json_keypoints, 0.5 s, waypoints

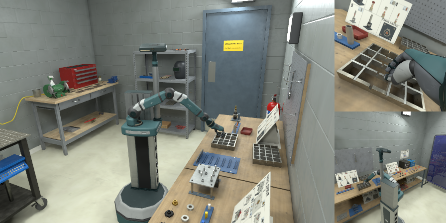R -75 727 63, -33 13 -94, 27 96 4, 8, tips 14 36 124, 20 58 125, 4 60 125. Base. Camera 1766 616 900, -93 -18 -32, -18 98 -3
{"arm": {"points": [-35.5, 711.0, 175.3, -78.9, 713.4, 62.5, -71.2, 740.2, 63.6], "thumb": [14.2, 36.0, 123.7], "index": [20.3, 58.1, 124.5], "middle": [4.1, 59.9, 124.7]}, "base": [0.0, 0.0, 0.000]}

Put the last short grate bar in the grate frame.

{"arm": {"points": [28.7, 708.7, 208.2, 15.2, 709.4, 87.9, 18.4, 741.3, 92.0], "thumb": [15.2, 33.0, 124.7], "index": [21.3, 60.1, 125.6], "middle": [4.1, 60.9, 125.7]}}
